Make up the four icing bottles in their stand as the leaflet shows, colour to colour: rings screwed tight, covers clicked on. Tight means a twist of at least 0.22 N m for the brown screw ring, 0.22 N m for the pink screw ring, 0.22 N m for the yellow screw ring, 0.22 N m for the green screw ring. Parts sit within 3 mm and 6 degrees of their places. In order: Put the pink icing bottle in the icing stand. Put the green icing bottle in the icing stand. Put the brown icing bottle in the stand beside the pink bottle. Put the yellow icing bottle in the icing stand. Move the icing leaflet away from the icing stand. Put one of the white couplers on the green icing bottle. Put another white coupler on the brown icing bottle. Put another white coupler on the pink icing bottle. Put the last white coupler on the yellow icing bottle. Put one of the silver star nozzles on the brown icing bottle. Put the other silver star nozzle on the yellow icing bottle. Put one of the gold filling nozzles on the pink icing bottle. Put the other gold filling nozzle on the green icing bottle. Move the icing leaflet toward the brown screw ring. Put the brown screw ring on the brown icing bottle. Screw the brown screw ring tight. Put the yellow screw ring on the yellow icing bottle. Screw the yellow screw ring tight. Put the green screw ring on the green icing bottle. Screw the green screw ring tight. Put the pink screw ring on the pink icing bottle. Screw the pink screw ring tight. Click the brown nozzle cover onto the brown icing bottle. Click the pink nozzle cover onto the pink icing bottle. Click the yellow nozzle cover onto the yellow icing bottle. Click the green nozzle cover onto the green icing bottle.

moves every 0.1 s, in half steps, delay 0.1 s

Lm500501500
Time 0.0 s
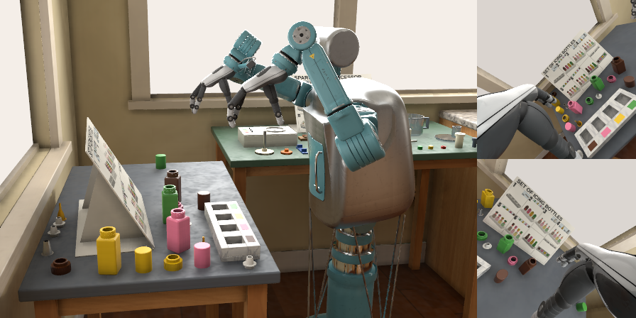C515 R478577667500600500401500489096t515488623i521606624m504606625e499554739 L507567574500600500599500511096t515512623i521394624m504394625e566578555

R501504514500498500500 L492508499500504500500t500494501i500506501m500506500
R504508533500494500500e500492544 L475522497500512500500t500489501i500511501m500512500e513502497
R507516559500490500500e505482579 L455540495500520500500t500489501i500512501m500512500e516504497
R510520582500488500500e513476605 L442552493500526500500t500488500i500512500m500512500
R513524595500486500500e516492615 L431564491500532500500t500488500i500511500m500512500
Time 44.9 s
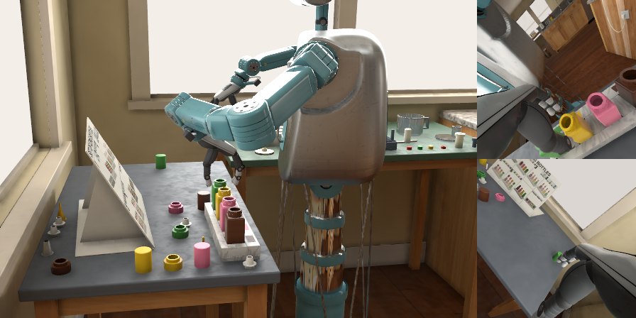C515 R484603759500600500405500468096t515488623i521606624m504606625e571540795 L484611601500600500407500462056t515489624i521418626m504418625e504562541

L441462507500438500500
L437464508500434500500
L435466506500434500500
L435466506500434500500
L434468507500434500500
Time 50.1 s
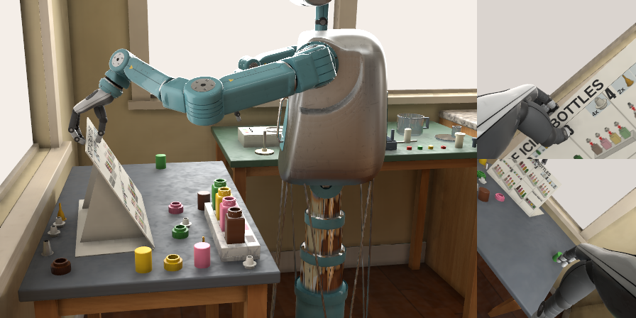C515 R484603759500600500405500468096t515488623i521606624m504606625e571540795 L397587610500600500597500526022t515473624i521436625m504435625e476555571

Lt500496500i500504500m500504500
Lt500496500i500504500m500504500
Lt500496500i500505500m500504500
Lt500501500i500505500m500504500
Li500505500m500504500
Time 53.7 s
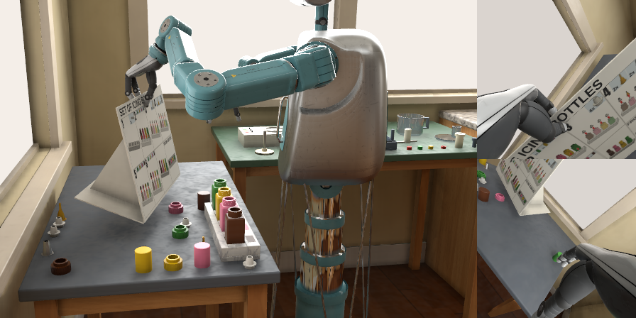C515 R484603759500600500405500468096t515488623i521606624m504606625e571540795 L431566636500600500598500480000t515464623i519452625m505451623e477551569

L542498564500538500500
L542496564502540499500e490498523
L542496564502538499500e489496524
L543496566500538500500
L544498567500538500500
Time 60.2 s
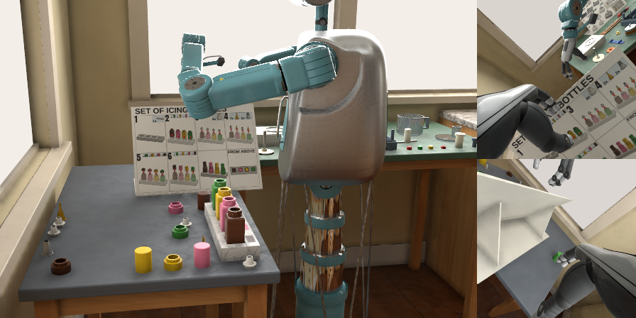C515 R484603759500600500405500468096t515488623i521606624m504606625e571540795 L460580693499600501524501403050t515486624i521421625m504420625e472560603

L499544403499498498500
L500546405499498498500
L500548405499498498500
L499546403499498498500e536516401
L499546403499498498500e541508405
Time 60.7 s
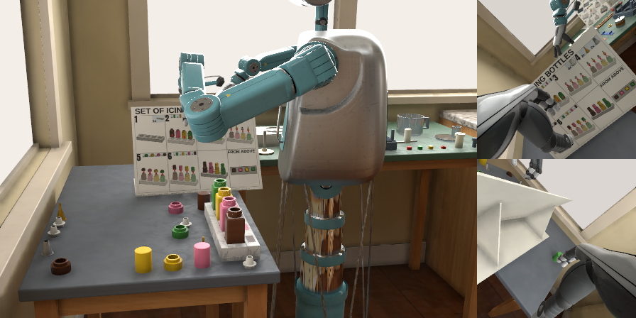C515 R484603759500600500405500468096t515488623i521606624m504606625e571540795 L460592666500600501526501403050t515486624i521421625m504420625e479568576

L500546405499496498500
L500546405
L497546404500498500500
L499544406500498500500
L499544406
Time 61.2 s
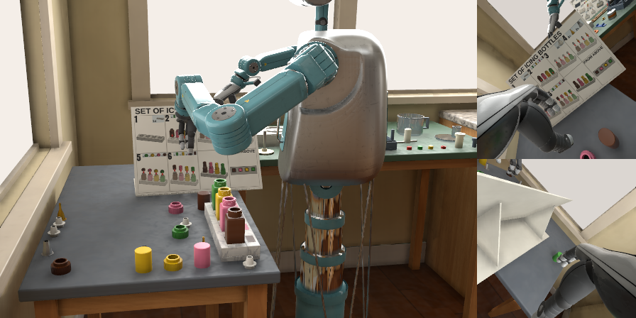C515 R484603759500600500405500467096t515488623i521606624m504606625e571540795 L460604640500600501528501404050t515486624i521421625m504420625e494568552

L500548405499498498500
L500550405499496498500
L501554409
L500558415498498501500
L499562426498498501500
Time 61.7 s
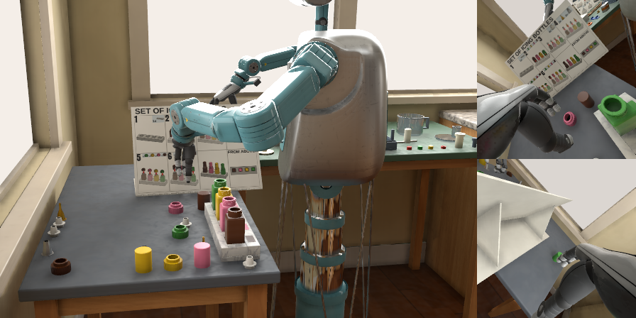C515 R484603759500600500405500468096t515488623i521606624m504606625e571540795 L460618616500600500530500405050t515486624i521421625m504420625e510561537

L501562438499498498500
L500562456499498498500
L500560472500498500500
L501548486
L502534496
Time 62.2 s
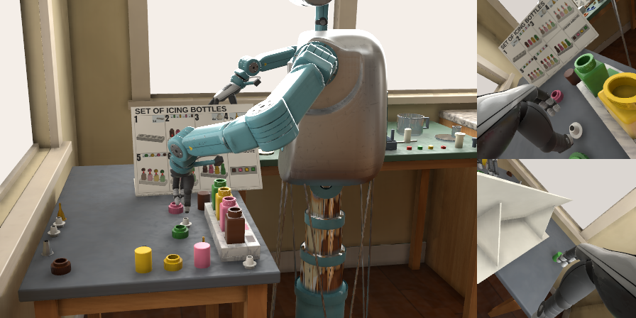C515 R484603759500600500405500468096t515488623i521606624m504606625e571540795 L460635605501600500532500405050t515486624i521421625m504420625e514562536

L500518500
hold
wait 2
Lt500495500i500505500m500505500
Li500509500m500510500
L504512499500498500500i500504500m500504500
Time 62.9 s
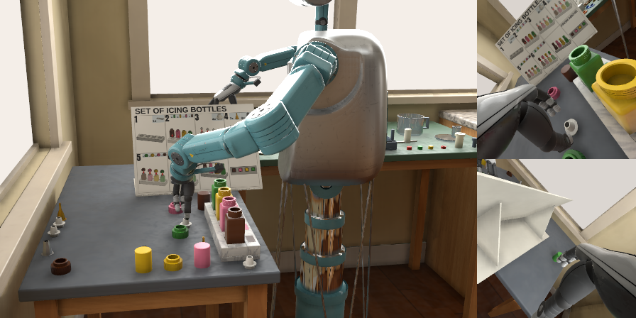C515 R484603759500600500405500468096t515488623i521606624m504606625e571540795 L460636605500600500532500405042t515483624i521426625m504425625e514563536

L509524498t500496500i500504500m500504500
L507526499i500503500m500503500
L503520500498500501500t500497500
Lt500501500i500499500m500499500
L500504500t500495500i500502500m500501500
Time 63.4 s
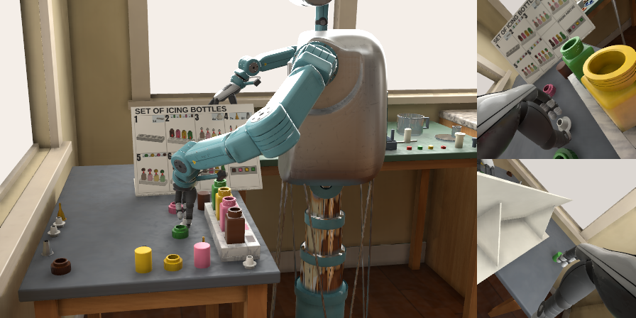C515 R484603759500600500405500468096t515488623i521606624m504606625e571540795 L461641605500600500533500406034t515479624i521430625m504429625e515565537

Lt500499500i500500501
Lt500497500i500501500m500501500
Li500501500m500501500
Lt500496500i500505500m500504500
hold
L500502500t500496500i500505500m500504500
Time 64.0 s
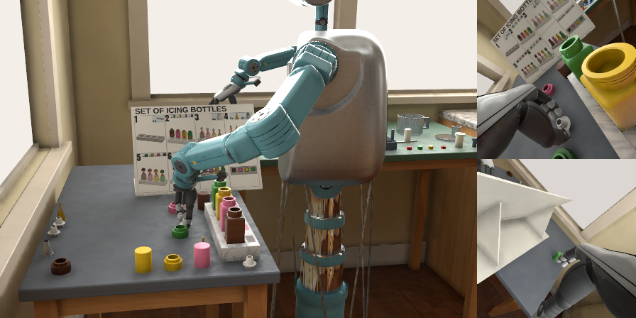C515 R484603759500600500405500468096t515488623i521606624m504606625e571540795 L461642605500600500533500406025t516474624i521434625m504433625e515565537

L500504500t500497500i500505500m500504500
Lt500497500i500505500m500504500
L500502500t499497500i500505500m500504500
Lt499496500i500505500m500504500
Lt500496500i500505500m500504500
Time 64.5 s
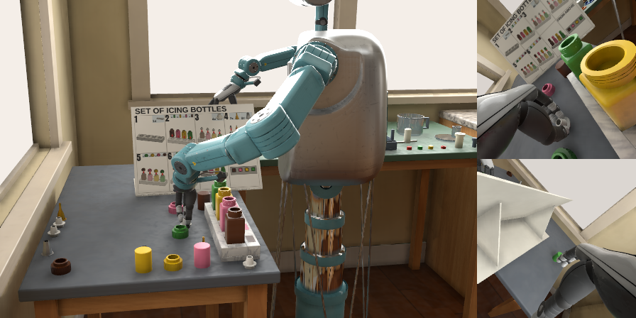C515 R484603759500600500405500468096t515488623i521606624m504606625e571540795 L461642605500600500533500406014t515469624i521441626m504439625e515565537

Lt500501500i500502500m500504500
Li500500499m500504500
Lm500504500
Lm500505500
Lt500496500i500502500m499500500
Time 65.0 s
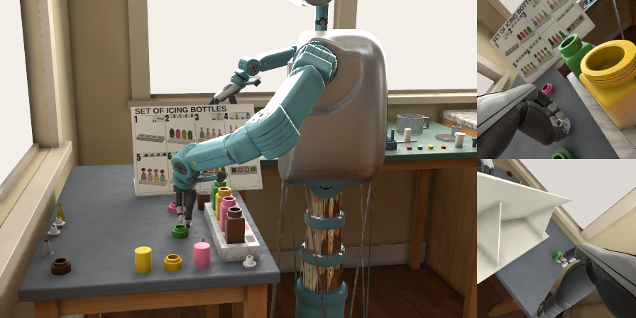C515 R484603759500600500405500468096t515488623i521606624m504606625e571540795 L461642605500600500533500406012t515471624i521442625m504445625e515565537

Lt501491498i500505499m500500499
hold
Lt500494498
Lt500493498m500503498
L500498500t500492498i500505498
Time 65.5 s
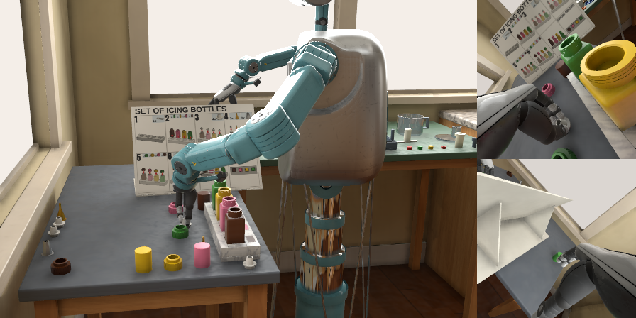C515 R484603759500600500405500468096t515488623i521606624m504606625e571540795 L461642605500600500533500406010t515468624i521443625m504444625e515565537

L502482499500502500500m500503499
L502460499500508500500i500506498
L505440503500518500500
L511430507500528500500
L520426512502534499500t501491498i499506498m500503499
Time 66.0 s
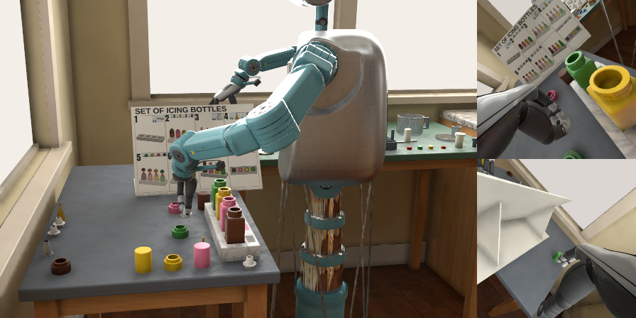C515 R484603759500600500405500468096t515488623i521606624m504606625e571540795 L462630605499600499521500402009t515468624i522444625m504444625e514560535

L528426519502534499500t501490498
L536432525500534500500t502488496i499507497m500504498
L544440532500534500500i499508497
L550448537500534497500t502487496i499509497m501506498e485492504
L554456538500534497500m501505498
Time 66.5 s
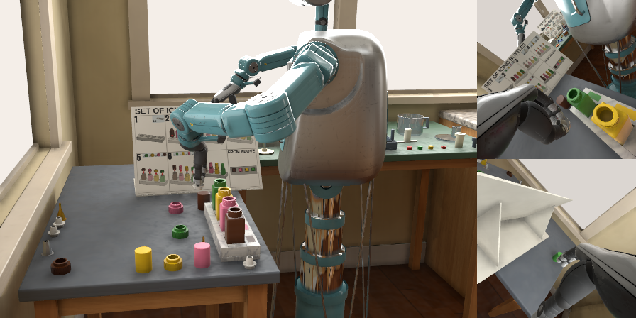C515 R484603759500600500405500468096t515488623i521606624m504606625e571540795 L473613612500600500489500401008t515467624i521444625m504444625e512556535

L554466538502532499500t501488497
L547476536500528500500t501489497i499508497
L534494526500522500500t501490498i500506498
L524510517502516499500t501491498m500504499
L512518508
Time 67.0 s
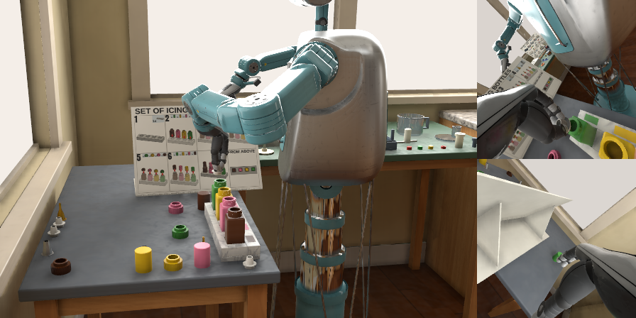C515 R484603759500600500405500468096t515488623i521606624m504606625e571540795 L484609620500600500466500406009t515468624i522444625m504445625e509559537

L504518502i499506498m500504498
L500512500499502498500
hold
L500500500500500500500
hold
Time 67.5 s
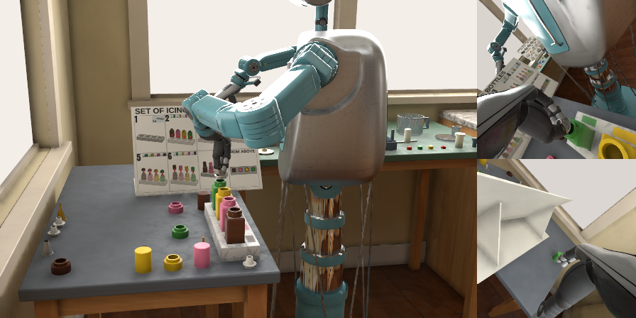C515 R484603759500600500405500468096t515488623i521606624m504606625e571540795 L485611621500600500464500407009t515468624i521444625m504445625e508560538

hold
hold
L499502498
L499504498
L500508497
L500510500
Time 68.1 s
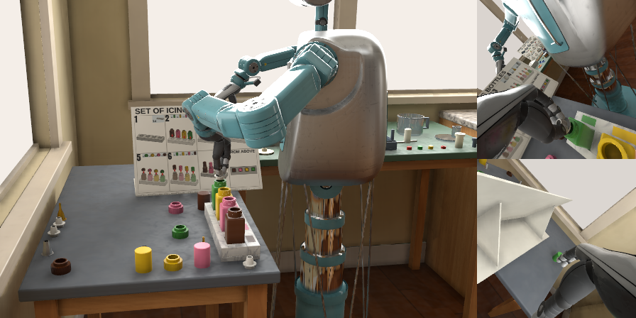C515 R484603759500600500405500468096t515488623i521606624m504606625e571540795 L485612620500600500464500407009t515468624i521444625m504445625e509560538

L500510500
L500510500
L500510500
L500508500
L500506500
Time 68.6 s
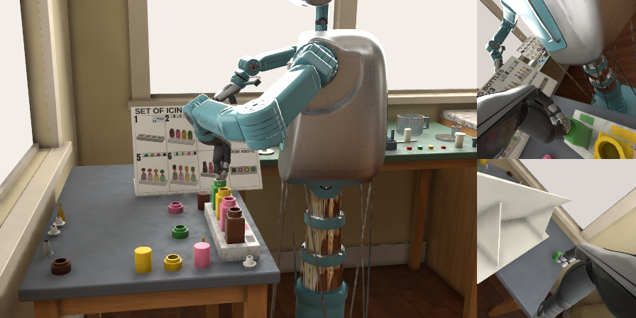C515 R484603759500600500405500468096t515488623i521606624m504606625e571540795 L485615620500600500464500407009t515468625i521444625m504445625e509561538

Lt500491498
Lt499490497
Lt500488496i499507497
R500498500 Lt500490497i499506498
R497484500 Lt500497499i500502499m500501499
R493464498 L500502500500502500500t500501500i500499500m500499500
R489442496 L500502500500504500500t500501500i500499500m500498500
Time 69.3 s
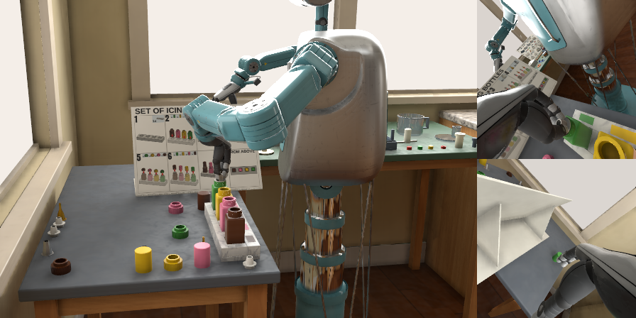C515 R483601759500600500405500468096t515488623i521606624m504606625e571540795 L485615620500600500464500407010t515469624i521444625m504445625e509561538

R487428493 Lt500502500i500498500m500498500
R485420491 L500500500t500502500i500497500m500497500
R485418491 L500496500t500505500i500492500m500493500
R487424493 L501482502500496500500t500508500i500488500m500488500
R488436494 L501472502500490500500t500505500i500491500
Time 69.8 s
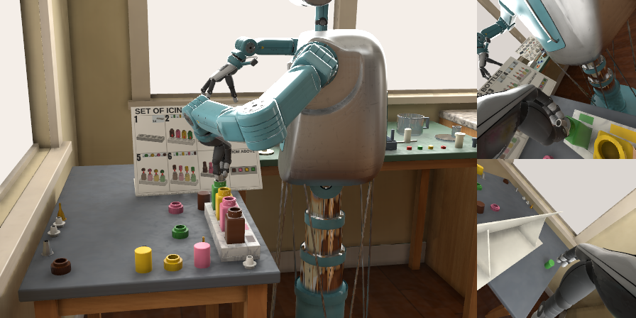C515 R480581757500600500405500467096t515488623i521606624m504606625e567538795 L485614620500600500463500407021t515474625i521437625m504439625e509561538

R492452496 L500470500500480500500t500501500
R493466495 L500472500500470500500
R496482498 L500474500500466500500
L499476498501466502500
L499476498500464500500
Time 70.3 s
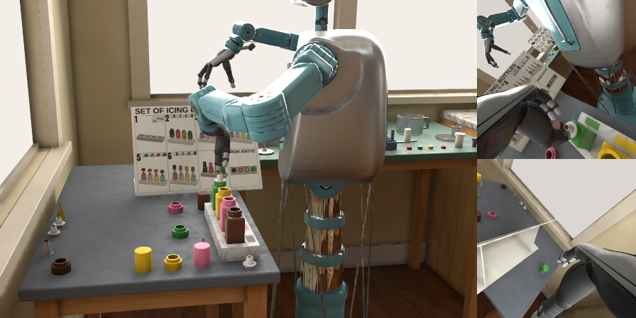C515 R478571756500600500405500468096t515488623i521606624m504606625e564537795 L485607620500600500486500401031t515476625i521430625m504431625e513554534

L500478500500466500500
L500486500500480500500
hold
hold
hold
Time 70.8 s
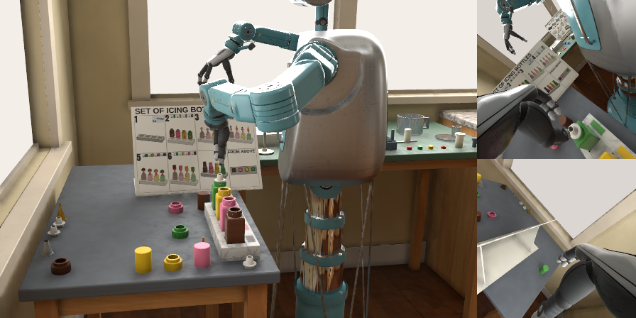C515 R478571756500600500405500468096t515488623i521606624m504606625e564537795 L485603620500600500505500400031t515476625i521430625m504431625e515551532

B500500502
B501500507
B502501515
B503502524
B504502532
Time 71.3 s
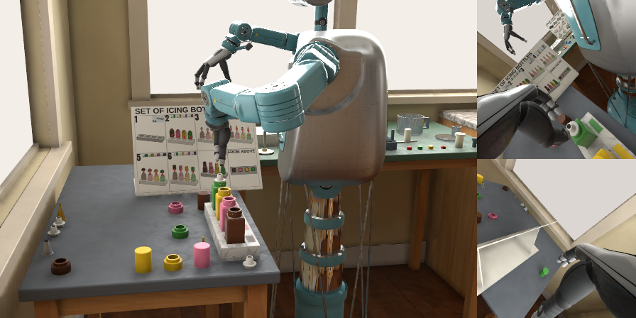C515 R473571752500600500407500463096t515488623i521606624m504606625e557537794 L486603616500600500509500400031t515476625i521430625m504431625e520551530

B504503539
B505503546
B506503553
B507504559
B508505564
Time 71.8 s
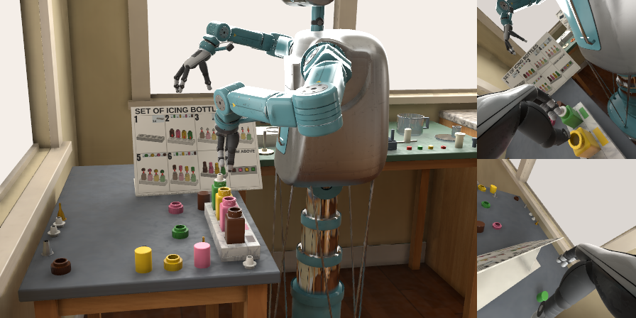C515 R453571731500600500416500446096t515488623i521606624m504606625e529537789 L491603601500600500528500404031t515476625i521430625m504431625e542551522

B508505568
B508505572
B508505575
B509505577
B509505579
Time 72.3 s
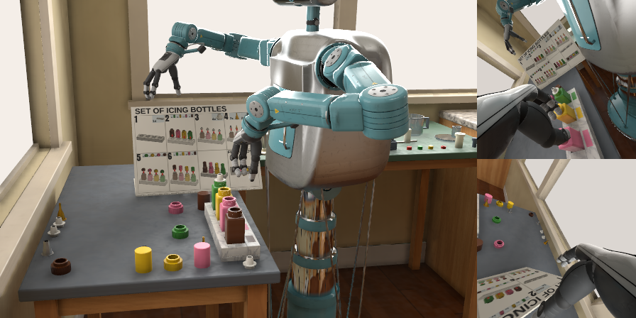C515 R432571695500600500434500425096t515488623i521606624m504606625e488537771 L506603580500600500554500416031t515476625i521430625m504431625e576551518

B509505580
B509506580
B509506579
B509505577
B508505574
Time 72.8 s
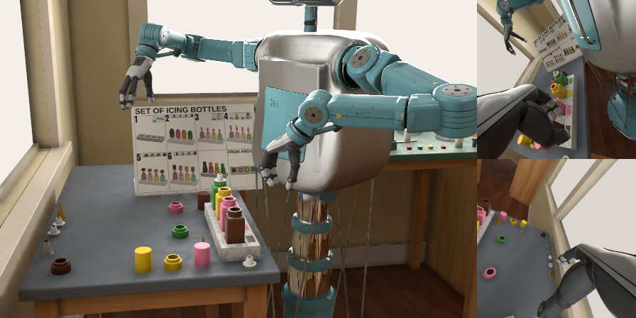C515 R422571645500600500463500407096t515488623i521606624m504606625e452537739 L529603561500600500579500438031t515476625i521430625m504431625e613551526

B508505571
L501500502 B508505567
B507504562
B506503556
B506503550
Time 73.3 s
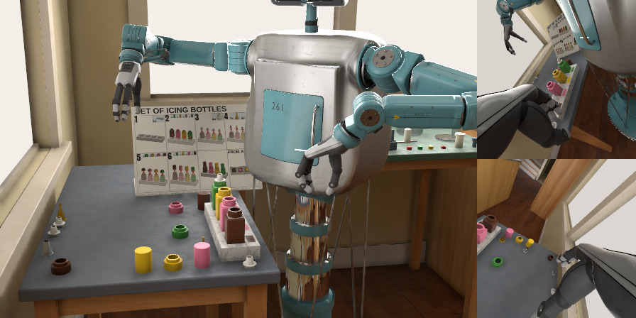C515 R424571611500600500485500401096t515488623i521606624m504606625e431537706 L548603554500600500591500458031t515476625i521430625m504431625e640551540

B505503543
B504503536
B503502529
B502501521
B502501512
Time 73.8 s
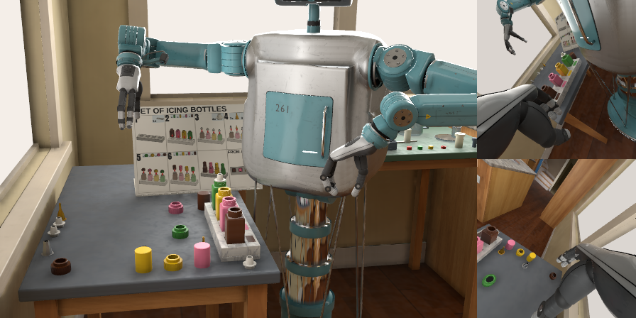C515 R430571593500600500498500400096t515488623i521606624m504606625e423537687 L559603552500600500595500470031t515476625i521430625m504431625e653551550

B501500505
hold
hold
hold
hold
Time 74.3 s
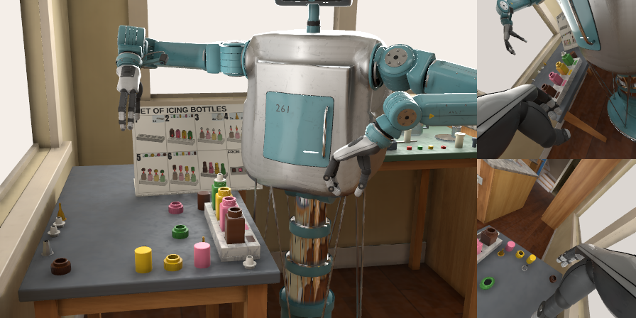C515 R430571592500600500498500400096t515488623i521606624m504606625e423537686 L560603552500600500596500471031t515476625i521430625m504431625e653551551

hold
R500504500 L500504500
R500518500e497526497 L500518500e500522500
R499536498e496550495 L500536500e499544498
R499550498e495564494 L499548498e499554498
